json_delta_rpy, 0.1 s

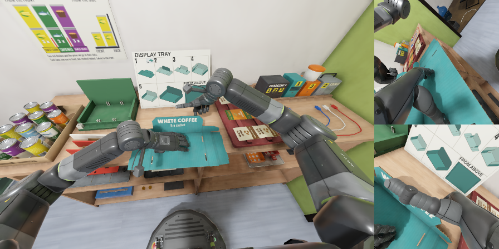R 516 -96 76, -26 10 -96, 96 15 -25, 19, tips 123 13 38, 21 50 124, 6 44 74, -10 40 66, -21 39 60. L 396 35 9, 32 0 -95, -4 100 -1, 96, tips 11 19 120, 22 -119 118, 2 -123 123, -14 -118 118, -31 -112 97. Base. Head -5 44. Camera 106 -8 496, 67 -6 -74, -9 -100 1

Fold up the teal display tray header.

{"right": {"position": {"x": 5.7, "y": -2.0, "z": -3.2}, "rotation": {"roll": -0.4, "pitch": 0.4, "yaw": -0.3}, "grip": 0.23, "thumb": {"thumb_x": 0.6, "thumb_y": -2.0, "thumb_z": -0.8}}}
